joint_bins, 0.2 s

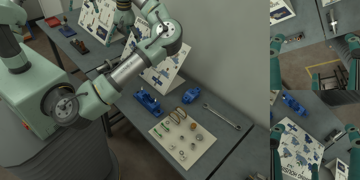R joints 117 24 -84 95 -111 131 118, 444 -86 324, 0 0 -100, 0 100 0, 142, tips 0 -82 147, 71 41 147, -71 41 147. L joints 132 34 -112 75 -103 128 -97, 517 252 363, 0 0 -100, 0 -100 0, 142, tips 0 82 147, 71 -41 147, -71 -41 147. Torso joints 355. Base. Camera -93 -565 792, 52 41 -75, 62 -78 0

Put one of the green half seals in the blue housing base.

120 147 132 154 124 125 149 240 128 136 128 122 124 128 134 124 128 132 143 122 135 123 130 133 255 128 128 128 128 128 128 128 128 128 128 128 128 128
